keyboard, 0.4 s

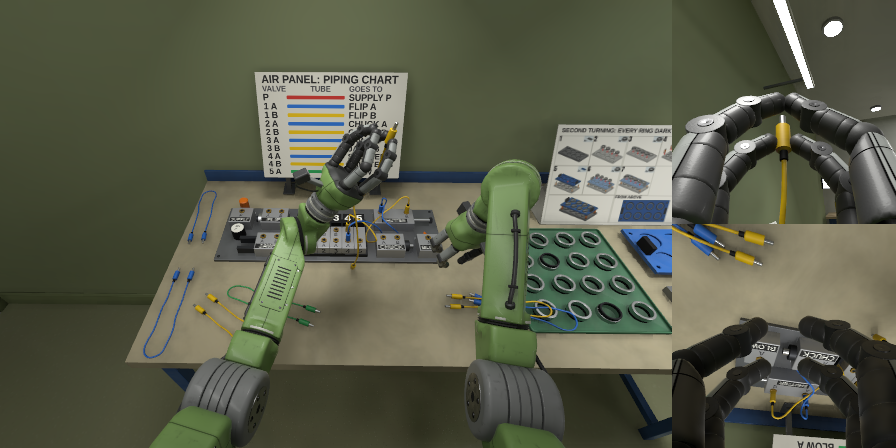R 256 571 460, -7 97 25, -97 -1 -26, 22, tips 19 -19 147, 18 19 147, -18 19 146, -18 -19 147. L 72 292 482, 59 -79 16, 33 6 -94, 0, tips 18 6 146, 18 -6 146, -18 -12 147, -18 12 147. Base. Head 0 46. Camera 747, 0 72 70, 100 0 0

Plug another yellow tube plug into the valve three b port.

-
